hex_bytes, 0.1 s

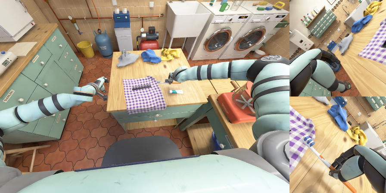R 193 556 474, 0 100 0, -2 0 100, 6, tips 13 29 104, 17 47 105, 4 47 106. L -243 490 380, 3 94 34, -6 34 -94, 50, tips 13 -8 104, 18 -71 105, 3 -70 105. Base. Head -6 54. Camera 1422, 1 85 53, 100 -1 0

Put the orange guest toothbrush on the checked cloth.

8C57DC8018018007D9FFF8008008008008008008008008008008008008008008005FE800800800800800800800800800800800800800800
